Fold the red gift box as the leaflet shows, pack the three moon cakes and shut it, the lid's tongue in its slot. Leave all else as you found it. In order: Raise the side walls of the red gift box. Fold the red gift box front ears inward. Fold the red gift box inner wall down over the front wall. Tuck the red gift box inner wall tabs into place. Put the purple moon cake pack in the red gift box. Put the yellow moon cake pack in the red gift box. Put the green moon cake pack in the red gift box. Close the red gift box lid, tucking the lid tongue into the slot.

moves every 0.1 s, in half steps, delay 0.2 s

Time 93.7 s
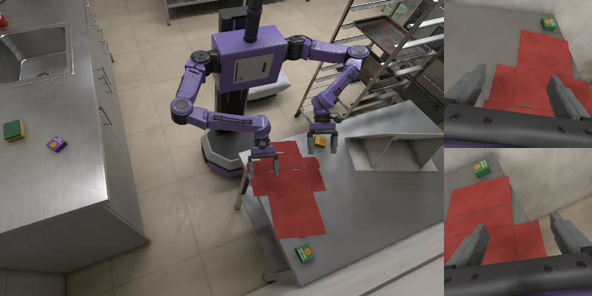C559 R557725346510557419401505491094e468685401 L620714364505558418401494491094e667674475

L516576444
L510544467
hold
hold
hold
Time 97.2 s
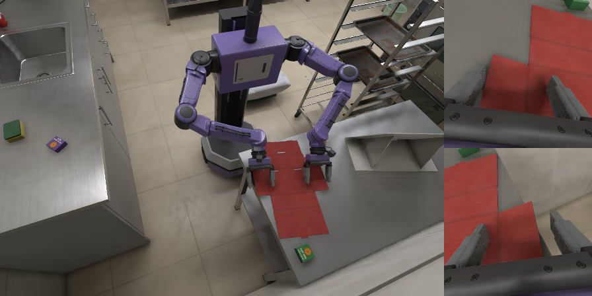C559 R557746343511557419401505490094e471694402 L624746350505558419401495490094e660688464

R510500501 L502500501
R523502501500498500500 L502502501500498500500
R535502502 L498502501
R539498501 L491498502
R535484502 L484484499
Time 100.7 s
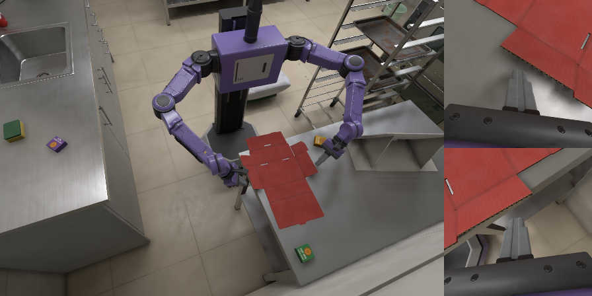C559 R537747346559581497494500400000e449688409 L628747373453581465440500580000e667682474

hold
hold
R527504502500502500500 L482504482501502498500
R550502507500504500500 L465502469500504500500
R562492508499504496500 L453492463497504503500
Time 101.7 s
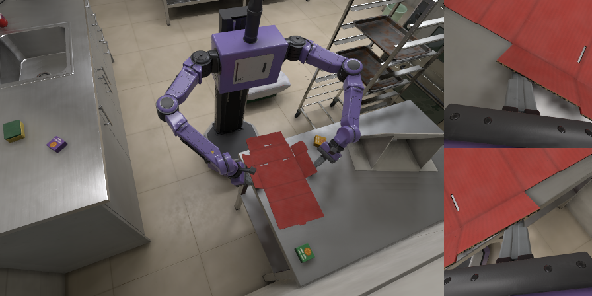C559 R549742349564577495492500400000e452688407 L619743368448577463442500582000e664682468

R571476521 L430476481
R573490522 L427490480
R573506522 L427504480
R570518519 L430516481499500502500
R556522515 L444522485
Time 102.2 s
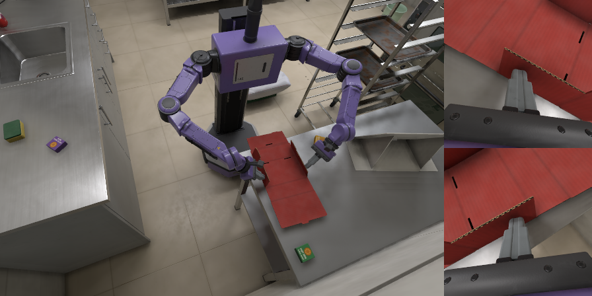C559 R560738352569572494492500400000e457688405 L607738365444573460442501581000e662682465

R539522509 L461522491
R527516508 L473520494
R524516509 L473520494
R528520510 L469524493
R530522511 L467526492
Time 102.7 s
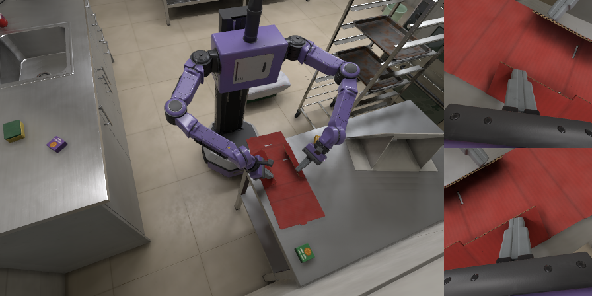C559 R568741354568573493492499400000e462689404 L600740362445573459441501581000e659683461

R530522511 L467526492
R526520510 L473520494
R513506506 L488506499
R494490500 L505492504
R475480495 L524482509
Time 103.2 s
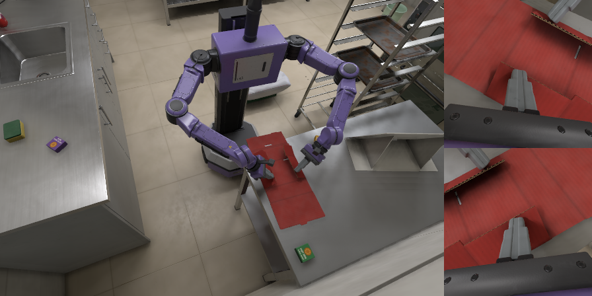C559 R568741354568573493491498400000e462689403 L599741362446574459441502581000e658683461

R457474491 L542476514
R440476484 L559478518
R432486482 L567486520
R431502480499500502500 L570502519502500499500
R430514483500498506515 L571516521504502493515
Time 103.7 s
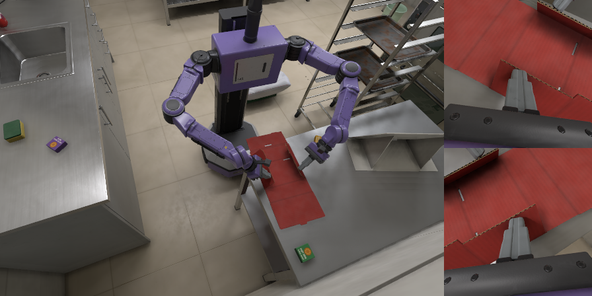C559 R561737352569572494492500400000e456688406 L606737365444572460442501581000e662683466

R425520494499486516500 L568520531507514483500
R422522508496472528531 L562522545510528474522
R434520524494458536500 L545520553512542466500
R450520535492450541517 L525520555514550460517
R467520542491446543500 L507522552514554458500
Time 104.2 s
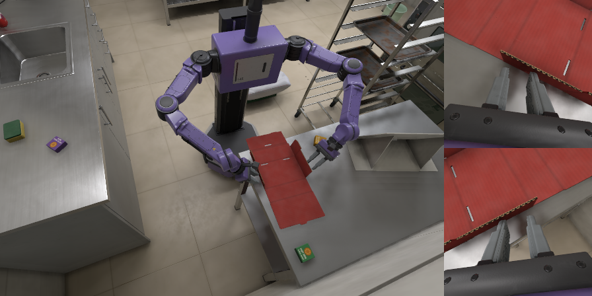C559 R547741351561579500503497400031e452686408 L619741371448580469451503587031e664681469

R478522546491446545517 L495522551515554456516
R486522548491446545500 L488520549515554456500
R492520550490446547516 L484518547516554455517
R498518549490446547500 L477518543516554455500
R505516547491448543500 L472518540515552456500
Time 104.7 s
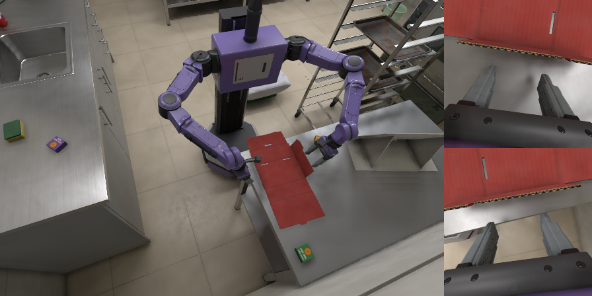C559 R542745360533594511539497408081e458679405 L619745381466594493486503599081e660674464

R506512535495462532500 L476512526512538468500
L485506514
R502502507498492508500
R501500502
hold
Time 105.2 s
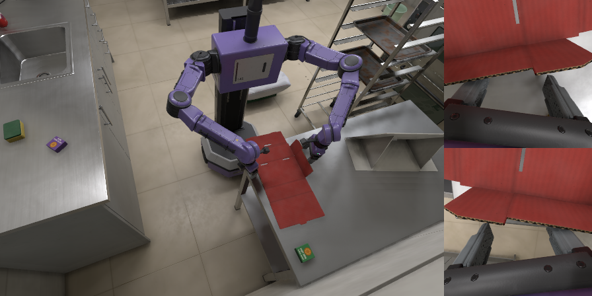C559 R543747366511599513559504420081e467674402 L615747386485599505510496599081e654669458

hold
R515506506500502500500 L489506501500496500500
R526512512500508500505 L479510502500488500504
R530512517499522502500 L474512505501476498500
R525508520498534506500 L473508507499464496503
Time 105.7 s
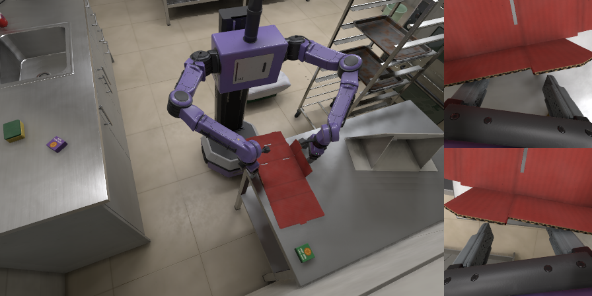C559 R543747367511599512559504419081e468675402 L614748386485599505509496600084e654670457

R523502521496544507500 L471504508500454494500
R525500522495550509500 L469500507500450492500
R525500520498552508500 L468500503502448494500
R528500517501552504500 L469500499503448497500
R528498512506550502500 L470498495506450502500
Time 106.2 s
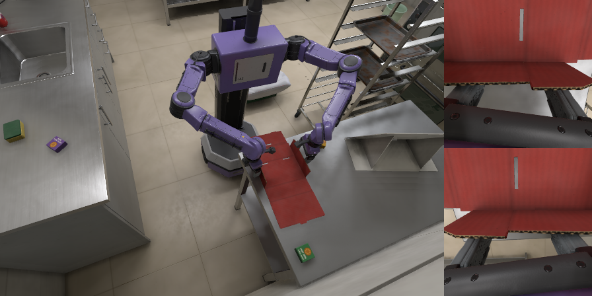C559 R549749370509599507533504406086e470674401 L609749387489599502479496598088e653669457

R529498509511548499503 L471498493509452505495
R527496506515548500503 L473496492512454508500
R526496504518546501491 L476496491516454509496
R525498501520546504500 L479498487517454507500
R525498499519544506493 L479498486520454504494
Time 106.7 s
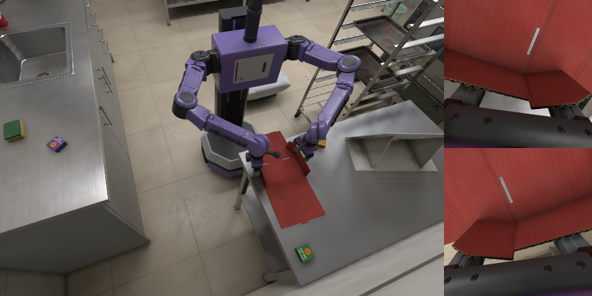C559 R552748372509599508501508400080e473675401 L605748387488599503449492586080e651669455

R524502497514546508500 L482502484516454501500
R522504496512546510491 L482504484515452498491
R521508494508548507500 L487508481511450497500
R521510494507548504489 L487508481508450500489
R515508490504550501500 L491506483504450501500
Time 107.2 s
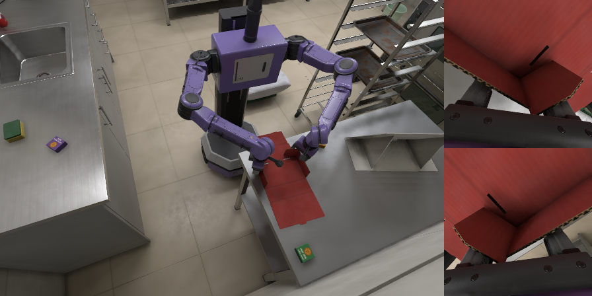C559 R555747370507599514468515407067e479676400 L603748384487599509424484563067e646670451

R515506492502550499490 L491504483501450502489
R509506492503550497500 L495502488501450502500
R509504492501550496490 L495502488499450502490
R503504490500550500500e487518500 L501504490499450502500
R503504490499550502489e489514501 L500504492498450499490
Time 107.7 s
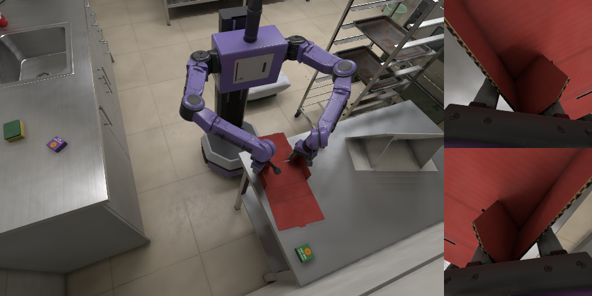C559 R556749368510599512435516426040e478677400 L604749381486599505405485529039e647671451

R498504491497550503500e492512500 L506502493499448498500
R500502492497550503490e494504500 L504500495499448496490
R494502492496552505500e491500502 L509500497500448494500
R493498494498548506490 L505498497500452494490
R487498502499534504490 L502498507501464496490
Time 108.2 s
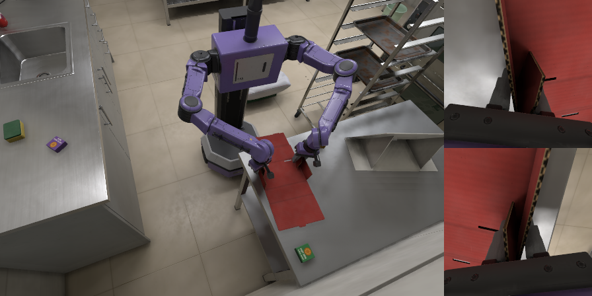C559 R556749366511599506415513449021e477679400 L605749380487599500401487498021e648671452

R486498511499514502495 L489496516501480498496
R492500514501490498500 L485498516499504502500
R499500512501470496505 L484500512499526504506
R507502511502456494500 L484502506500542506500
R510502509504450493508 L487504502500550506508
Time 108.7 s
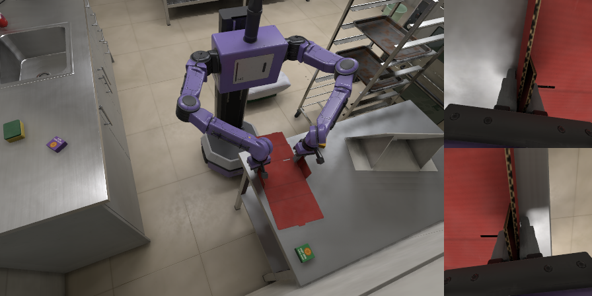C559 R554749367510599504408511463014e474678400 L604749381489599498402489481015e649670453

R509502511504448493500 L486502504500552508500
R507500511506446493508 L488500505500554508507
R509500513506446495500 L486500506502554509500
R506500514506446495510 L489498509502554507511
R508498517504446495500 L486498511501554504500
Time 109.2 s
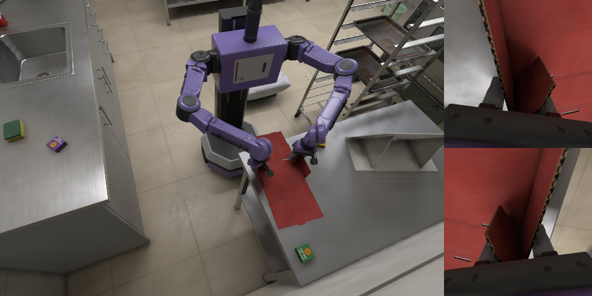C559 R555749368511599510425515435035e476678400 L602749382485599502402485513034e648671452

R502500513503446497510 L490500512501554502509
R503500518501444496500 L490498514499554502500
R496500513501448498527 L496498513501550502527
R483494514501464496500 L508492521499536504500
R460494501501484496500 L531492524499516504500
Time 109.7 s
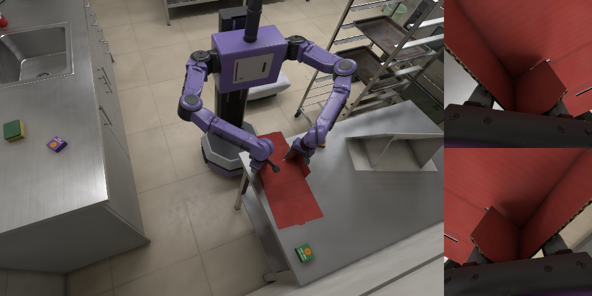C559 R555748372508599515455517412083e477677400 L600748385486599508414484549082e646670451

R463492499501498496500 L532490520
R472492502501502498500 L521492514499498502500
hold
hold
hold
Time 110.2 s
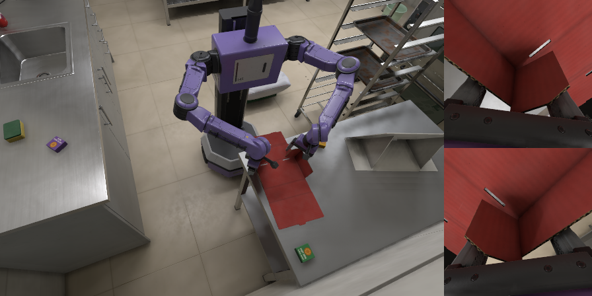C559 R550747372508598515462517409083e472676401 L604747389485598509418483555082e651669455

L500500500
R500494500 L498492501
R499466502 L498456501
R500436500500500500503 L500414500
R499408502 L500380500
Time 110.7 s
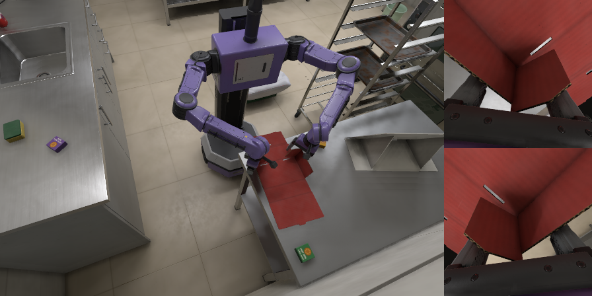C559 R550746372508598515461517409083e472675401 L604746389485598509418482554082e651669455

R498396506500500500493 L501372496501496498500
R497392510 L507404475500478494500
R499400518498498501484 L515444448501458490495
R506428550483484501500 L522482427500440487500
R516462586467468505485 L524500418500432485495
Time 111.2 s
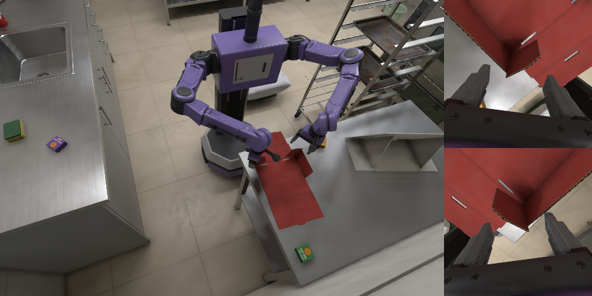C559 R550729373508599515461517409070e470666403 L605726387486599508415484550082e649659456

R524496616453456505500 L525510416498428485500
R528516629446452505485 L527514416496428484494
R528534629446450505500 L528526414496428484500
R529546627448450506486e536482498 L527542416496430484492
R531558622449452504500 L521570429498442487500
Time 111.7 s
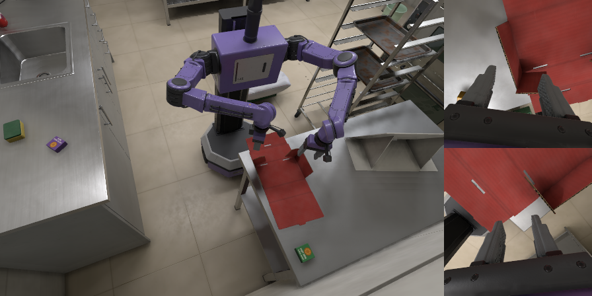C559 R553724391505600491482492402040e468659405 L609726371493600503401493508066e638662448

R529566619451454504486 L515588448499456489492
R530574617453454503500 L507576469498474493500
R528574610455458503488 L499548483497486497476
R520556581468470501500 L494520492
R511532547481482501500 L488506497498498499474
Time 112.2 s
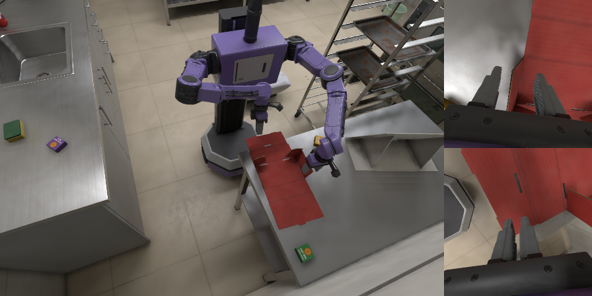C559 R559736414509591460514459410000e484656404 L613739360499600501403500475035e628672441

hold
hold
hold
hold
hold
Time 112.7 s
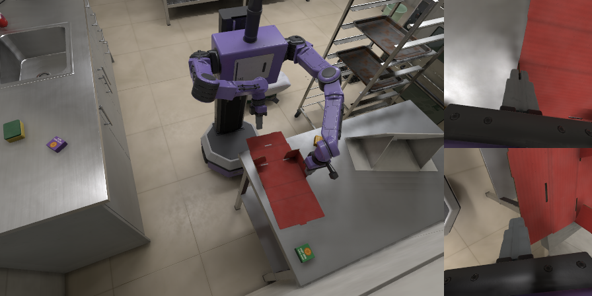C559 R561741422514586451524450417000e493655405 L611740359500600500404500473002e628672440

R500528500494500498500
R499556502487500496500
R500580500481500494500
R502588494477500493500
R505586483477500493500
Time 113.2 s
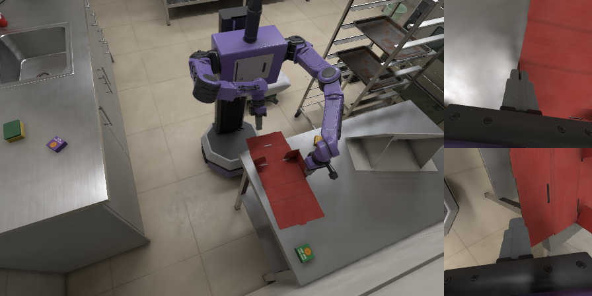C559 R561748422515584447523445420000e498658405 L611740359500600500404500473002e628672440

R507582469477500493500
R513564450479500494500
R516540438481500494500
R515490450483498495500
R507440469487500496500
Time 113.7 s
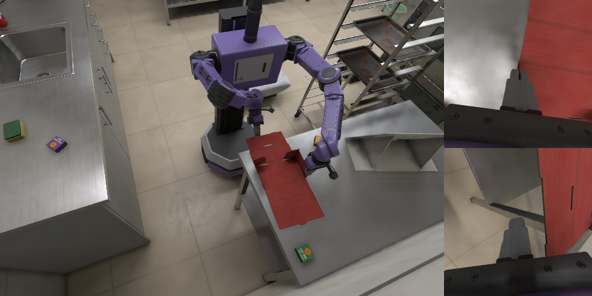C559 R562762417518575436520434428000e510665406 L611740359500600500404500473002e628672440

R499404481488500497500
R491390481492500498500
R488390469
R486392456
R487400444498496499500
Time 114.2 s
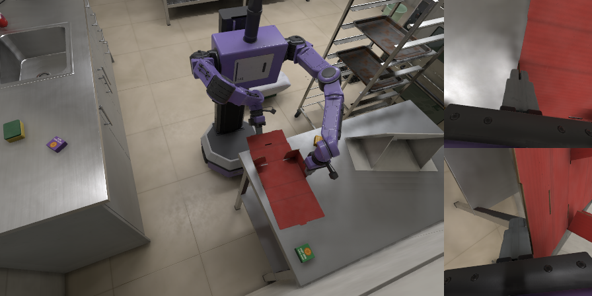C559 R563747410520569430519427434000e503654408 L611740359500600500404500473002e628672440

R488410434500490500514
R490426435506472502509
R490442436513454506529
R485458445520440510500
R479470450523434513540
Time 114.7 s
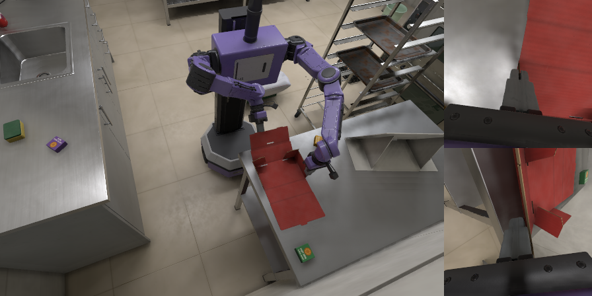C559 R561730399527571434527429435000e480646409 L611740359499600500404499472002e627672440

R476476453523430515532
R473482450521430514534
R471490441514428510500
R470496433509426505510
R471504421504426501500
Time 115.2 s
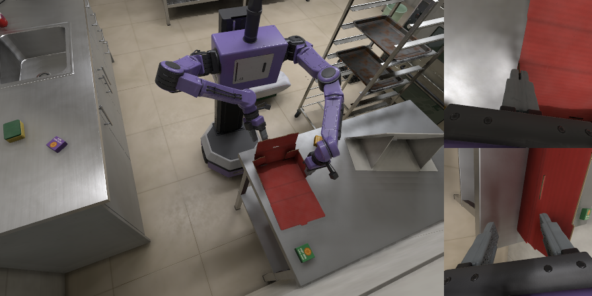C559 R556726389543582462562443446074e454650414 L611740359500600500404500472002e628672440

R479510410501428496500
R494520402497440491500
R510526403496454486500
R527524431497474491500
R542518464499488498503
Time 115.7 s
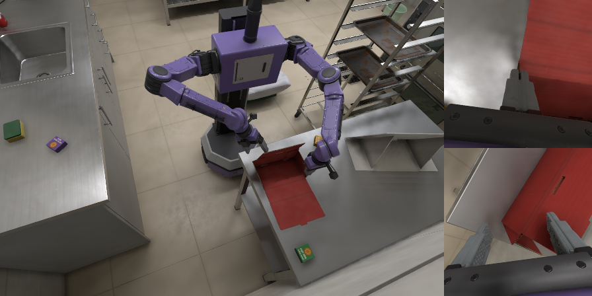C559 R552727375555582483578442476084e448660414 L611740359500600500404500471002e628672440

R552512494500496506500
R554508508502500509500
R541508510
hold
hold
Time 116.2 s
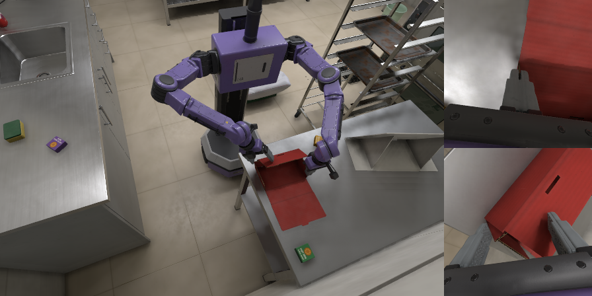C559 R561729369557581488580442483087e456661409 L612740359500600500404500472002e627672440

R508506502501500502500
hold
hold
hold
R511512499502500513505
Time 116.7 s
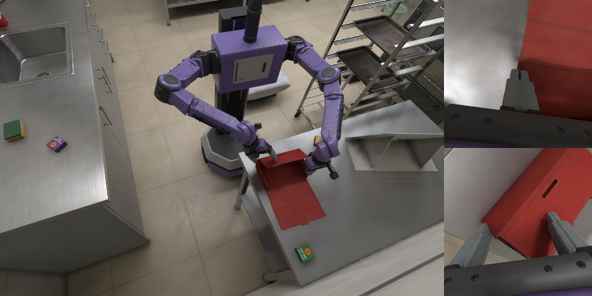C559 R561729370556582488580443483087e457660408 L612740359501600500404501472002e627672440

R513518498507500527500
R513524498510502538500
R511530497510506543495
R505536497511514539500
R497542497510522536488
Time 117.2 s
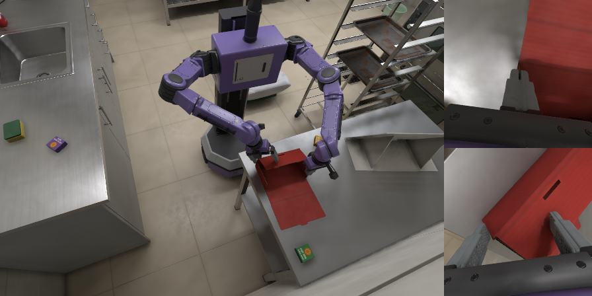C559 R562731369544589490587455481091e466656407 L612740359501600500404501472002e627672440

R486548498509530532500
R482550499509536528477
R480546503507550519500
R492538506504562507494
R500528508500574500500
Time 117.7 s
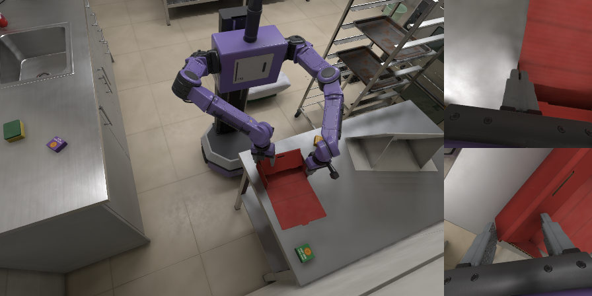C559 R560736369521597491590477463057e478653406 L613740359502600500404502472002e627672440

R505518510497580497492
R511512512497582497500
R520510510497582497490
R524510511497580497500
R531508509499576496500
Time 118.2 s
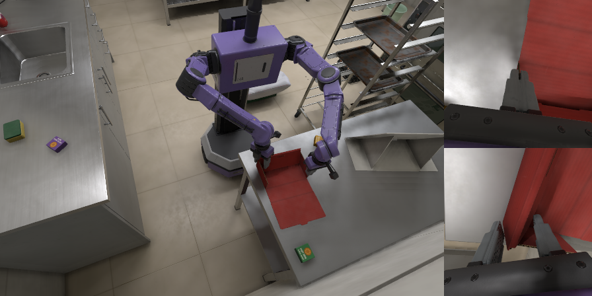C559 R559740370513598483562479425039e482649407 L613740359502600500404502473002e627672440

R539512509514556489500
R549514510533530481507
R552518509545510469500
R546518505547498460509
R531520501542496450500
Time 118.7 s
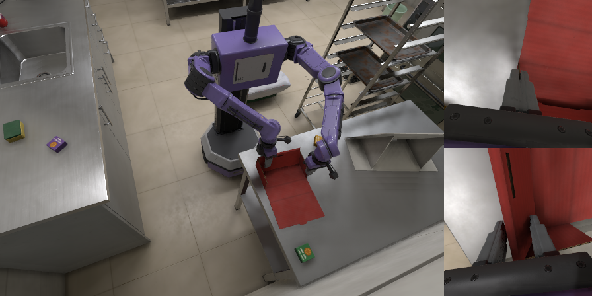C559 R566741372512598486527484405037e487653405 L612740359501600500403501474002e628672440

R514520496534496448500
R501516498523498459500
R494510507514498475484
R494502513
R495498517501500496460
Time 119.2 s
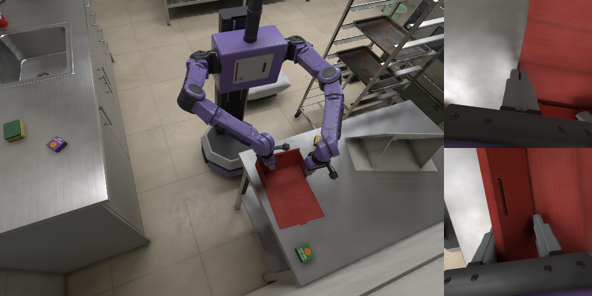C559 R570744372541591511527499404046e476667401 L611740359500600500404500474002e628672440

R497498518500500500490
R494502519504500501490e495490503
R497504516506500502490
R498500508504500501490 L501504498
R499502504504500501492
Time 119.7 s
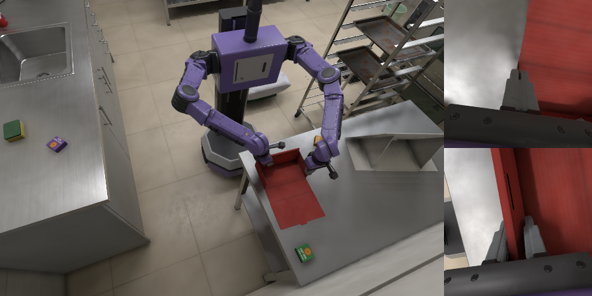C559 R569743376543590511528498404017e473666402 L611740359500600500404500473002e628672440

R499502502504500501492
R499502502504500501492
hold
L501504498500500500500
hold
